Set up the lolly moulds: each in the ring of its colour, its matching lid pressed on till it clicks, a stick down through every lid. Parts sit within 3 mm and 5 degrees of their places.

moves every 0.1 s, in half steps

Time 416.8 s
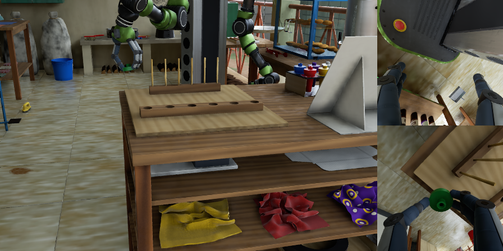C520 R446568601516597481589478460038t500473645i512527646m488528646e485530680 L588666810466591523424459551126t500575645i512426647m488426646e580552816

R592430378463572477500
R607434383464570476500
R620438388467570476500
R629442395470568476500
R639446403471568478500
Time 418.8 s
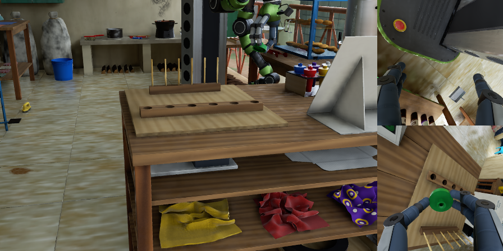C520 R564545574469585457434448446038t500473645i512526646m488528646e538511666 L588666810466591523424459551126t500575645i512426647m488426646e580551816

R653510599514556482500
R648512603515556484500
R645514605515554484500
R643514608515554484500
R641516609515554481500
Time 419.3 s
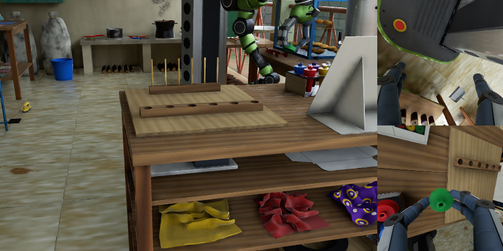C520 R593548594466591478413460471038t500473645i512526646m488528646e551510672 L588666810466591523424459551126t500575645i512426647m488426646e580551816

R641518609515556481500
R643520608514556479500
R643522605512558478500
R643522600511558474500
R645526587507562469500
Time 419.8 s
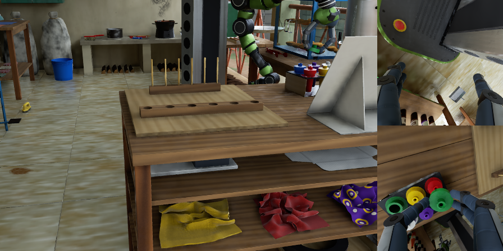C520 R622553614474597498403474504038t500473645i512526646m488528646e562509679 L588666810466591523424459551126t500575645i512426647m488426646e580551816

R644526571503562465500
R631526542497558462500
R610522519490550463500
R572516502490534471500
hold
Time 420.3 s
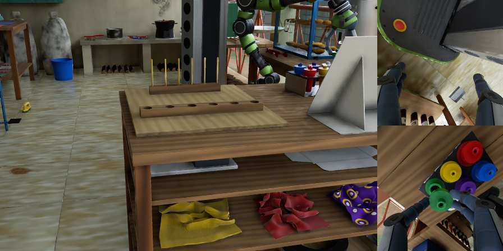C520 R647558623496600502408496539038t500473645i512526646m488528646e568510686 L589666810466591523424459551126t500575645i512426647m488426646e580551816

hold
hold
R499498501
Rt500511498m500488497
hold
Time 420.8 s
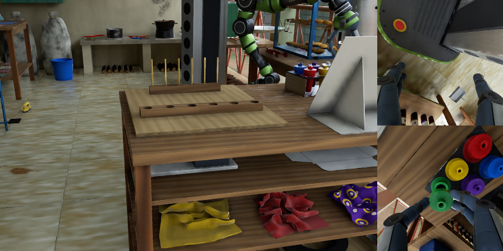C520 R649558622500600500409500542038t500472645i512526646m488528646e568511687 L588666810466591523424459551126t500575645i512426647m488426646e580551816

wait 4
R496498501
hold
hold
R497498500
hold
hold
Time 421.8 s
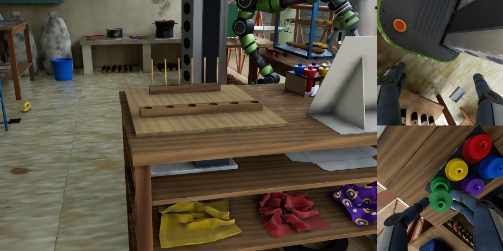C520 R648558622500600500409500542038t500472645i512526646m488527646e568511687 L589666810466591523424459551126t500575645i512426647m488426646e580551816

hold
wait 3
R497518503493500504500
R496538504486500508500
R498558507480500510500
R498560507477500510500
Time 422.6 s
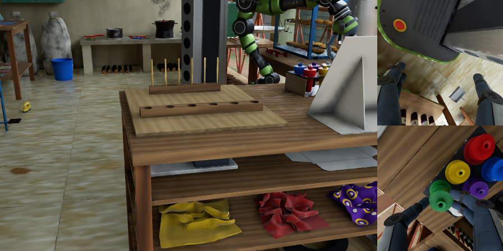C520 R648563622497600495409499542038t500472645i512526646m488527646e568512688 L588666810466591523424459551126t500575645i512426647m488426646e580551816

R500550506483500508500
R498534504
R496518496
R493510493503500497500
R493506490514500492500
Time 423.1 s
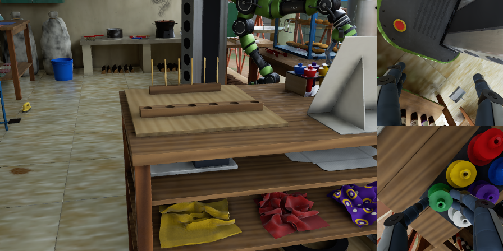C520 R648570622494599488409499542038t500472645i512526646m488527646e568514691 L589666810466591523424459551126t500575645i512426647m488426646e580551816

R493504490525500488500
R495504494523500490500
R497508500
R497510503
R498510504
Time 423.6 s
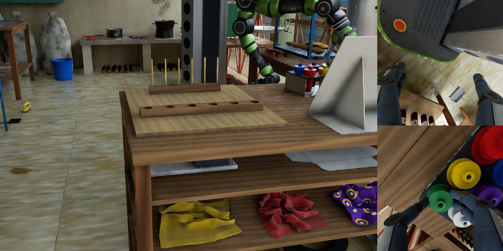C520 R648572621499600500409499542038t500472645i512526646m488527646e568511686 L589666810466591523424459551126t500575645i512426647m488426646e580551816

R497508503
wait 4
R497502503t500506499i500496499m500495499
Rt500499500i500499500m500499500
R497498503t500498500i500502500m500501500
R497492503t500497500i500503500m500503500
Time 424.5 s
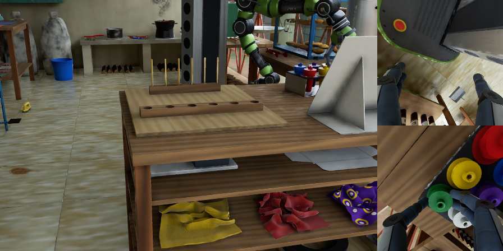C520 R648572621499600500409499542041t500470645i512527646m488529646e568511686 L589666810466591523424459551126t500575645i512426647m488426646e580552816

R496474501t500497500i500504500m500504500
R489454500t500497500i500504500m500504500
R459444494i500504500m500502500
R423446487497498500500t500504500i500496500m500496500
R389456482491494502500t500512500i500488500m500489500
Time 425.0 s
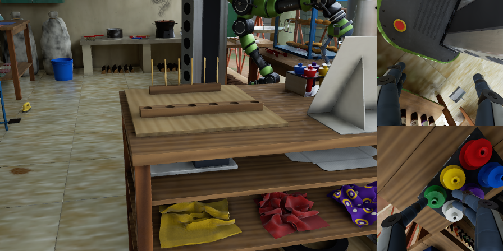C520 R641564620499600499409500541043t500469645i512529646m488530646e564515687 L589666810466591523424459551126t500575645i512426647m488426646e580551816

R368462480488488505500t500512500m500489500
R358468481484484506500t500502500i500499500m500499500
R352470484481482509500t500506498i500496499m500495499
R350472488478482509500t500501500i500499500m500500501
R350474491476480509500t500506498i500495499m500495499
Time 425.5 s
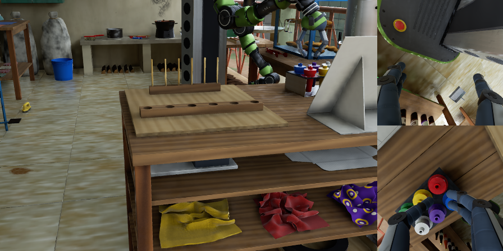C520 R614558617496599486405501532025t500479645i512520646m488522646e549530692 L588666810466591523424459551126t500575645i512426647m488426646e580551816

R350474496474478507500t500509497i500493498m500493498
R349476498473478509500t500499500i500500501m500499500
R350478502470478509500t500502500i500498500m500498500
R350478505470478509500t500496502i500502501m500501501
R350480508467478508500t500501500i500498499m500499500
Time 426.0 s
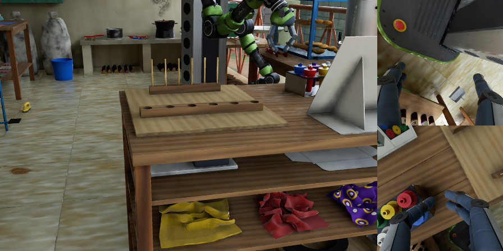C520 R585553616495594467401501517019t500482644i512518646m488518646e533542700 L588666810466591523424459551126t500575645i512426647m488426646e580551816

R348478509466480507500t500497502i500502501m500501501
R348480512464480506500t500498501
R348482512462480503500
R349482513462482503500
R349484513459484502500
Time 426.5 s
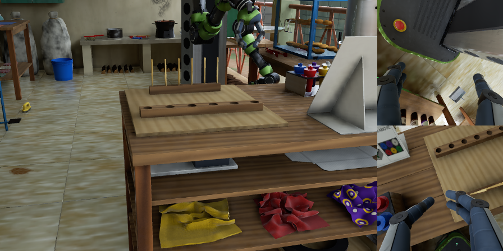C520 R556550617499583444400501503022t500480645i512519647m488519647e517551715 L588666810466591523424459551126t500575645i512426647m488426646e580552816

R350484510457486501500
R350486510455486501500
R350486508455488501500
R350486505455488501500
R350488499455490498500
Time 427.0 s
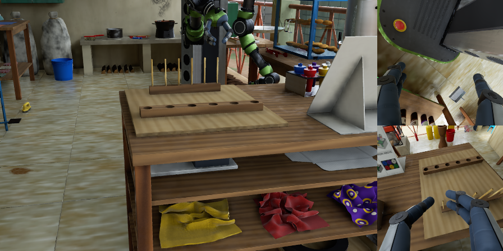C520 R527547618506563423400501493022t500480645i512519647m488519647e508554734 L588666810466591523424459551126t500575645i512426647m488426646e580552816

R350490496455492498500
R350494491453494497500
R349496486453494497500
R351500479456496497500
R351504474456496497500
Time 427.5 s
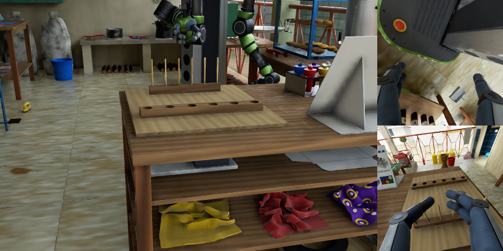C520 R498545615512537408401501488022t500480645i512519647m488519647e508554738 L588666810466591523424459551126t500575645i512426647m488426646e580552816

R353514470459498497500
R356526467461498495500
R366548466463498496500
R383568467466498496500
R413584476470498497500
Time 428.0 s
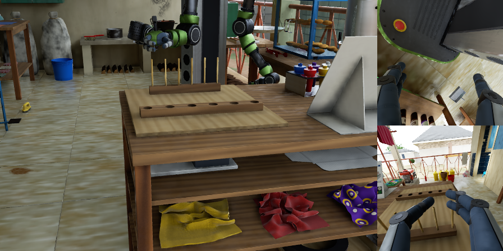C520 R471553608515512402401500485022t500480645i512519647m488519647e500553728 L588666810466591523424459551126t500575645i512426647m488426646e580552816

R444586483476500498500
R472564493485500498500
hold
hold
hold
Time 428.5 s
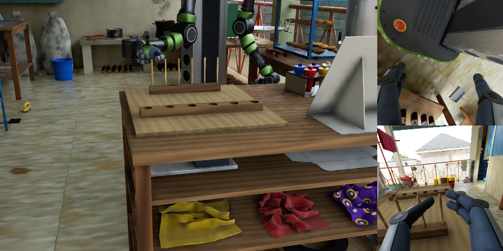C520 R466563607515503401401500485022t500480645i512519647m488519647e496552724 L588666810466591523424459551126t500575645i512426647m488426646e580552816

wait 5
R504498502
hold
hold
hold
hold
R505506490
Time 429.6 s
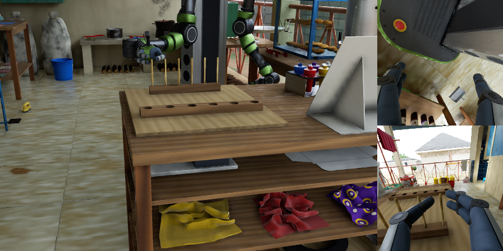C520 R467563607515504401401500485022t500480645i512519647m488519647e496552724 L588666810466591523424459551126t500575645i512426647m488426646e580552816

R507512480i500499500
R507516472t500502499i500498499m500498499
R507514472t500503500i500496500m500496500
R505510479t500502500i500498500m500498500
R503506486t500501500i500499500m500499500
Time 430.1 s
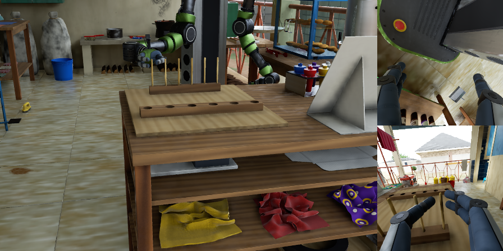C520 R468565602515503401401500485017t500482645i512516647m488517646e495551721 L588666810466591523424459551126t500575645i512426647m488426646e580552816

Ri500499500
Rt500501500i500498500m500498500
Rt500502500
Rt500501500m500499500
Rt500502500i500497500m500497500
Rt500504500i500495500m500495500
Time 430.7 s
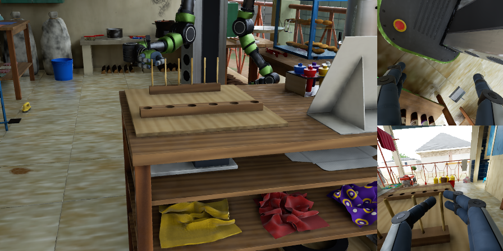C520 R468566601515504401401500485014t500484645i512514647m488515646e494551721 L588666810466591523424459551126t500575645i512426647m488426646e580552816

Ri500495500
Rt500504500i500495500m500495500
Rt500504501i500495500m500495500
Rt500504501i500495500m500495500
Rt500501500i500499500m500499500
